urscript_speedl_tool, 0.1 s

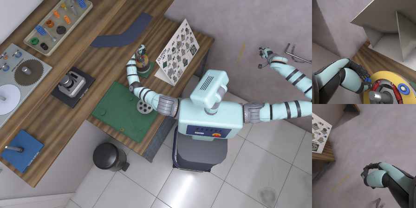R 565 1189 736, 1 97 26, 3 -26 97, 0, tips 28 65 80, 24 92 102, 4 34 54. L -218 1388 936, 0 100 0, -61 0 -79, 9, tips 13 -27 105, 20 -48 106, 5 -50 106. Base. Camera 2351, -8 93 35, 100 8 0

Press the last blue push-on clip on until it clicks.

speedl(in_tool([0.000, 0.000, 0.000, 0.00, 0.00, 0.00]), a=5) # right
rq_move(255) # right
set_thumb([0.000, 0.000, 0.000]) # right
set_index([0.000, 0.000, 0.000]) # right
set_middle([0.000, 0.000, 0.000]) # right
speedl(in_tool([0.001, 0.001, 0.010, 0.00, 0.00, 0.00]), a=5) # left
rq_move(255) # left
set_thumb([0.000, -0.070, -0.030]) # left
set_index([-0.011, 0.043, -0.018]) # left
set_middle([-0.010, 0.030, -0.010]) # left
set_base([0.000, 0.000, 0.00])
